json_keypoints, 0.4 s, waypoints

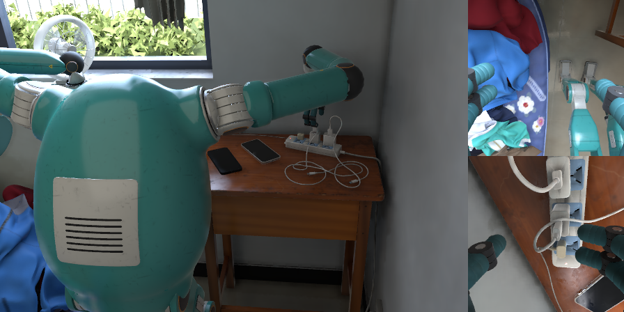R 572 -451 856, 16 -6 -98, -92 35 -18, 65, tips 0 -48 146, 12 35 137, -12 34 136. L 369 276 892, 0 0 -100, 1 -100 0, 95, tips 0 57 146, 12 -56 146, -12 -56 146. Base. Camera -945 -409 1585, 86 14 -50, 13 -99 -5
{"right": {"points": [552.3, -443.8, 974.0, 611.3, -466.0, 863.4, 532.9, -436.0, 848.4], "thumb": [0.0, -47.6, 145.5], "index": [11.5, 35.3, 136.6], "middle": [-11.5, 34.3, 135.9]}, "left": {"points": [368.6, 275.7, 1011.7, 369.2, 217.9, 891.7, 368.2, 333.3, 891.6], "thumb": [0.0, 56.7, 145.5], "index": [11.5, -55.8, 146.3], "middle": [-11.5, -55.8, 146.3]}, "base": [0.0, 0.0, 0.000]}

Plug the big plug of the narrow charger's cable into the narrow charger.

{"right": {"points": [552.7, -444.9, 967.7, 598.2, -461.8, 854.3, 545.7, -441.7, 844.6], "thumb": [0.0, -30.1, 129.2], "index": [11.5, 22.9, 130.2], "middle": [-11.5, 22.3, 130.5]}, "left": {"points": [368.6, 275.6, 1011.7, 368.6, 218.1, 891.7, 368.7, 333.0, 891.7], "thumb": [0.0, 56.4, 146.3], "index": [11.5, -56.2, 146.2], "middle": [-11.5, -56.2, 146.2]}, "base": [-0.3, 0.0, 0.000]}
